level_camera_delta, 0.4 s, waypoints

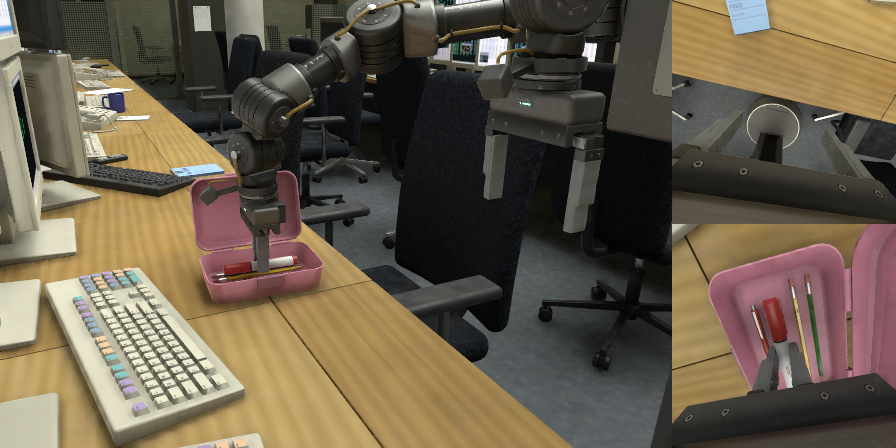R -136 417 921, 0 100 0, -36 0 93, 16. L 210 186 567, 0 100 0, -43 0 90, 110. Camera 461, 0 35 94, 100 0 0

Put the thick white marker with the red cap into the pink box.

R500525500500498500515 L500500500500500500500
